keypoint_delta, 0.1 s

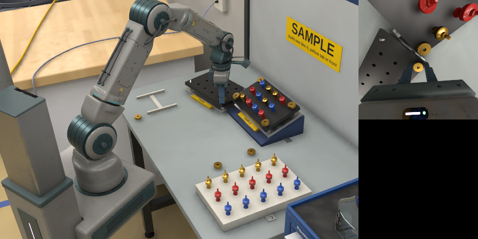R 92 922 1522, 0 100 0, -18 0 -98, 32. Base. Camera 1782, -4 55 83, 100 7 0

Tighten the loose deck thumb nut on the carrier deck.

R502500499472500499524500503 B500500500
